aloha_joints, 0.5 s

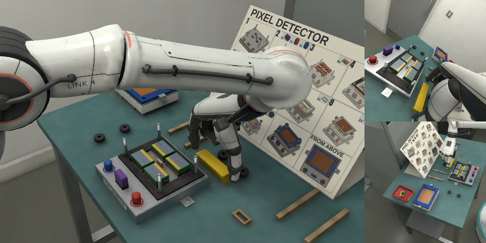R joints 28 28 80 5 101 -143, 601 -150 40, 0 0 -100, 25 97 0, 76, tips 21 0 176, 21 133 178, 9 62 106, -14 57 94, -30 55 85. Torso joints 355. Base. Camera 68 -517 611, 61 52 -59, 64 -77 -2
[0.496, 0.480, 1.404, 0.083, 1.766, -2.497, 0.56, 0.021, 0.000, 0.176, 0.021, 0.133, 0.178, 0.009, 0.062, 0.106, -0.014, 0.057, 0.094, -0.030, 0.055, 0.085, 0.355, 0.000, 0.000, 0.000]

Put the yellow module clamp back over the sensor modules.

[0.495, 0.484, 1.421, 0.092, 1.741, -2.506, 0.56, 0.021, 0.000, 0.176, 0.021, 0.133, 0.178, 0.009, 0.061, 0.105, -0.014, 0.057, 0.094, -0.031, 0.056, 0.084, 0.355, 0.000, 0.000, 0.001]
